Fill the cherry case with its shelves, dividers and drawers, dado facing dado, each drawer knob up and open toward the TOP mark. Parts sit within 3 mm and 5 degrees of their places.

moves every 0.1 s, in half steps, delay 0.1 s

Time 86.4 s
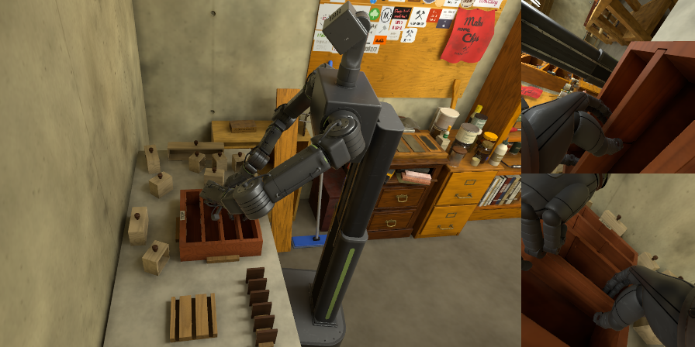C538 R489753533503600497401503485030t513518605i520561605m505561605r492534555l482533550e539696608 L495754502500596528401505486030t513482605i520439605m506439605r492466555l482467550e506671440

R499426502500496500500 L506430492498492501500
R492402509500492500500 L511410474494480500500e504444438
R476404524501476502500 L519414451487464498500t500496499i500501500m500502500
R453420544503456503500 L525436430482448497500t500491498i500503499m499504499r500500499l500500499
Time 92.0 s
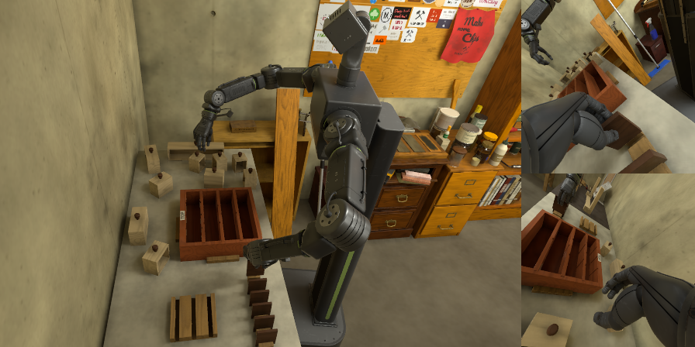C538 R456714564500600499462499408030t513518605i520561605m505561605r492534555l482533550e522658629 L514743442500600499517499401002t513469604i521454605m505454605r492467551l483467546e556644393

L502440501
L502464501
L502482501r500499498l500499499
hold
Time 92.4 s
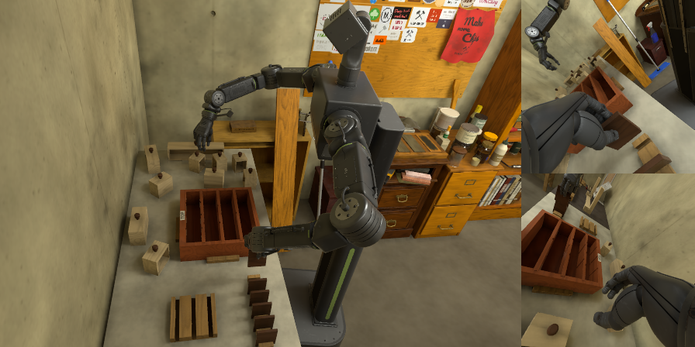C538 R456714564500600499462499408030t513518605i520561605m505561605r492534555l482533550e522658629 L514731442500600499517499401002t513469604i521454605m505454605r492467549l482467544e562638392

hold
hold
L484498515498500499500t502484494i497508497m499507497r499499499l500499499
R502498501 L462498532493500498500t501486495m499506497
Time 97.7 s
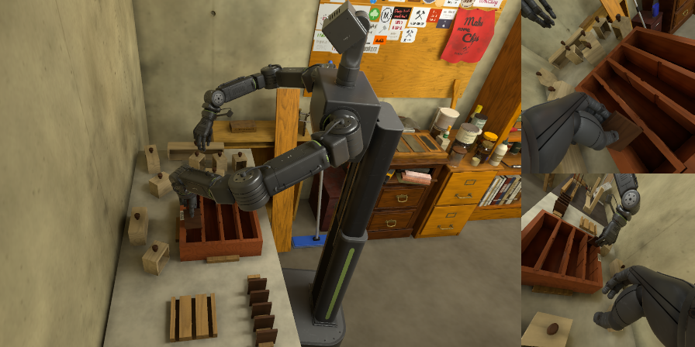C538 R456714564500600499462499408030t513518605i520561605m505561605r492534555l482533550e522658629 L454737487507595469508468406004t513470604i519453605m505454605r492464547l482465543e503659435

L507502502499498511500
L507500502500496508500
L505500503500490506500
L502498501504488505500
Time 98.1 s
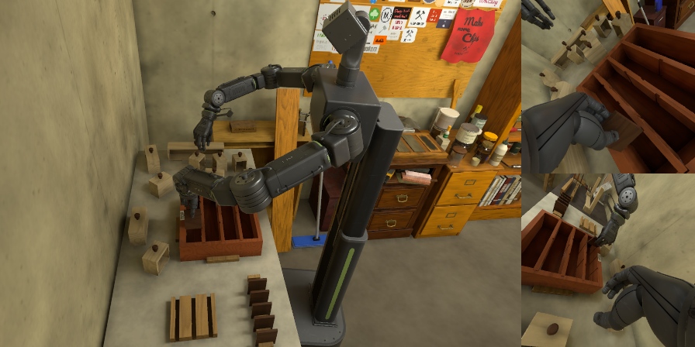C538 R456714564500600499462499408030t513518605i520561605m505561605r492534555l482533550e522658629 L454737487503595469511469406004t513470604i519453605m505454605r492464547l482465543e504659433

L504498499507490504500
L506496492519494507500
L508496485530496508500
L510496476538498509500
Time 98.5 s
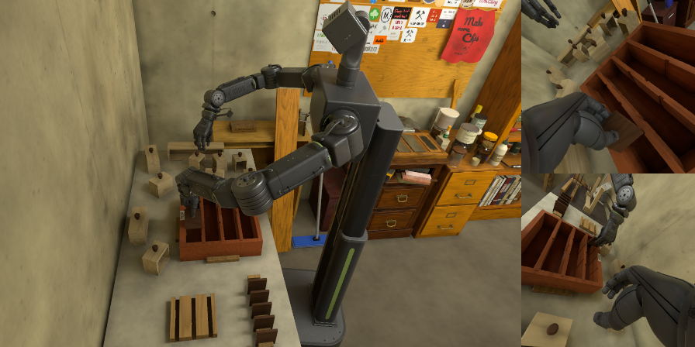C538 R456714564500600499462499408030t513518605i520561605m505561605r492534555l482533550e522658629 L454737488502596473517473405004t512470604i519453605m505453605r492464547l482465543e505659431

L510500470545500510500
L509502468545500510500
L507506469540500509500
L506506477529500506500
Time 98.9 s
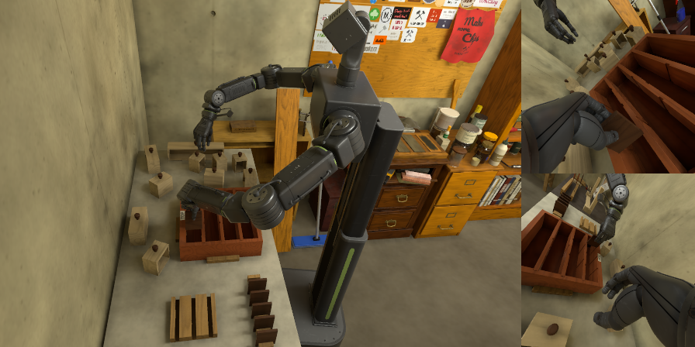C538 R456713564500600499462499408030t513518605i520561605m505561605r492534555l482533550e522658629 L455737484497600496518496402004t512470604i519453605m505453605r492464547l482465543e513664422

Lt500492498
hold
hold
hold
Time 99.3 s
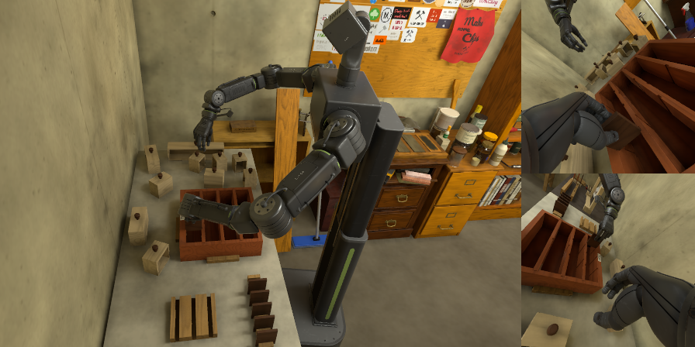C538 R456714564500600499462499408030t513518605i520561605m505561605r492534555l482533550e522658629 L456738482494599508518509402004t512470604i519453605m505453605r492464547l482465543e518667420

L502498501
hold
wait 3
L502498501e493496504
hold
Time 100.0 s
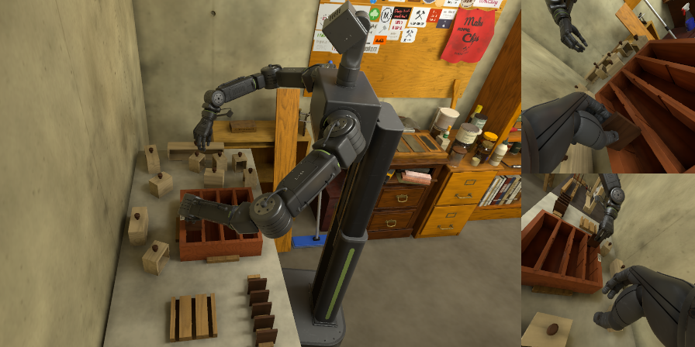C538 R456714564500600499462499408030t513518605i520561605m505561605r492534555l482533550e522658629 L456738482495599508518509402004t512470604i519453605m505453605r492464547l482465543e518667420

L502498501
hold
hold
L502502499502500499500
L501508498504500499500
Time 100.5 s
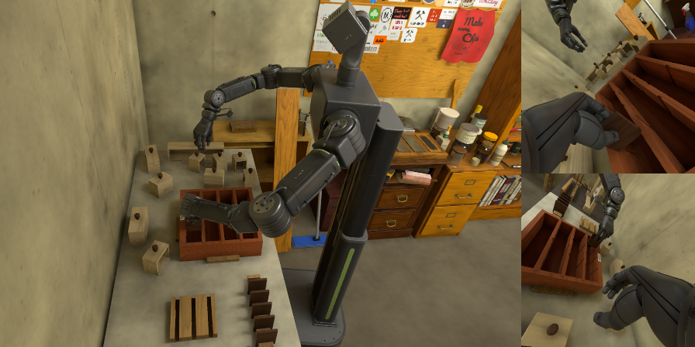C538 R456714564500600499462499408030t513518605i520561605m505561605r492534555l482533550e522658629 L456738482495600508518509402004t512470604i519453605m505453605r492464547l482465543e517666420

L504518499
L504530499
L504542499
L502548499
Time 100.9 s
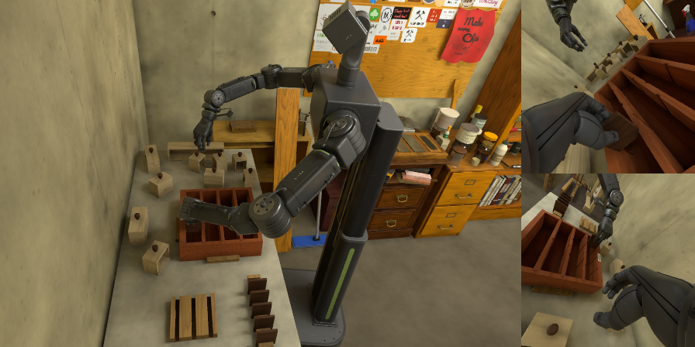C538 R456714564500600499462499408030t513518605i520561605m505561605r492534555l482533550e522658629 L456741482495599510518511402004t512470604i519453605m505453605r492464547l482465543e518668421

L502550501
L502546499
L502540501
L502532499
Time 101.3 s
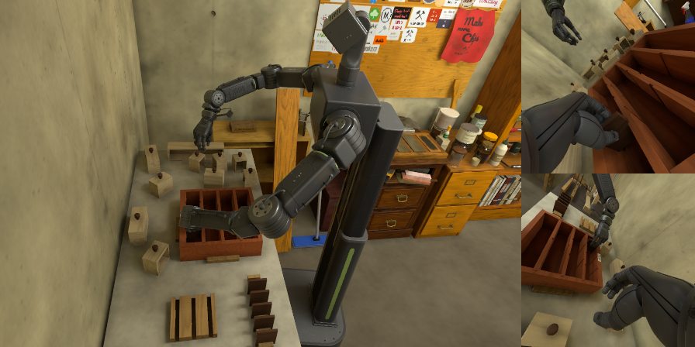C538 R456714564500600499462499408030t513518605i520561605m505561605r492534555l482533550e522658629 L456749482495599510518511402004t512470604i519453605m505453605r492464547l482465543e518673425

L502524501
L502516499
hold
hold
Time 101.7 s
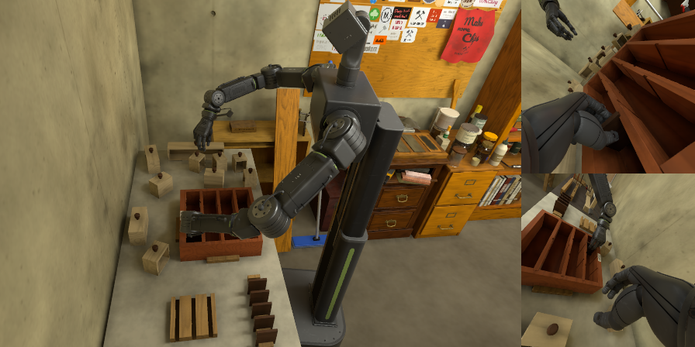C538 R456714564500600499462499408030t513518605i520561605m505561605r492534555l482533550e522658629 L456754482495599510518511402004t512470604i519453605m505453605r492464547l482465543e518676428

hold
Lt501491497i500504499
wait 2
Lt500495499i500502500m500502499
Lt499500500i499500500m500501500
Lt500501500i499499500m500499500
Lt500502500i499498500m500498500
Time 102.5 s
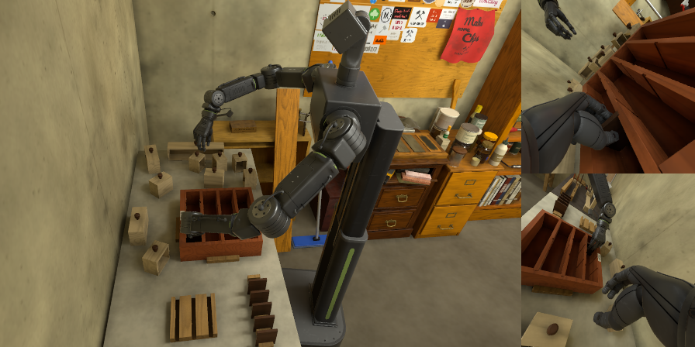C538 R456714564500600499462499408030t513518605i520561605m505561605r492534555l482533550e522658629 L456754482495599510518511402005t512471605i520453606m506453605r492464547l482465543e518677428

Lt500502500i500497500m500497500
Lt500503500i500497500m500497500
Lt500508500i500492500m500491500r500502502l500500502
Lt501507500i500492500r500502503l500501503
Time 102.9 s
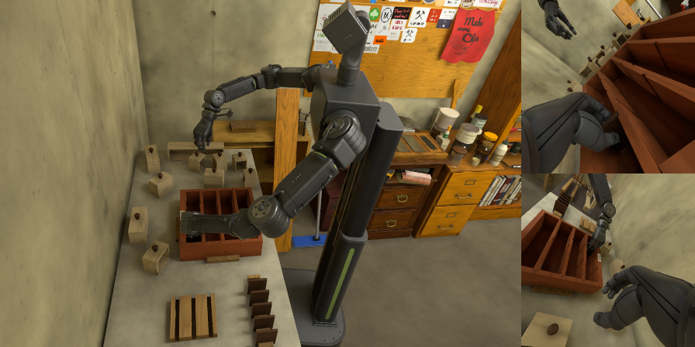C538 R456714564500600499462499408030t513518605i520561605m505561605r492534555l482533550e522658629 L456754482495599510518511402010t512473605i519450606m506450605r492464547l482465543e518677428

Lr500502506l500502505
Li501497500m500497500
Lr500501503l500500503
Lr500500502l500500501
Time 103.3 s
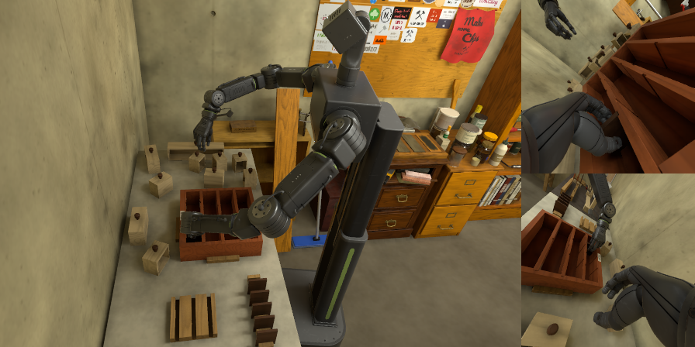C538 R456714564500600499462499408030t513518605i520561605m505561605r492534555l482533550e522658629 L456754482495599510518511402025t513480605i520442606m506442605r492466552l482467547e518677428

L502482501i500499500r500500502l501500501
L502454501e494472479
L512424492l500500501e501452454
L528402475499500498500r500500501l500500501
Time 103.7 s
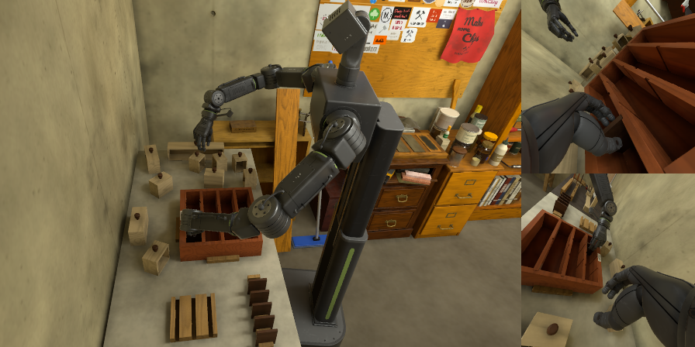C538 R456714564500600499462499408030t513518605i520561605m505561605r492534555l482533550e522658629 L456750482495599510518511402026t513480605i520441606m506441605r492466555l482467549e518675427

L560412449498502499500
L593440420495502497500
L619472397495502497500
L635490386494502495500
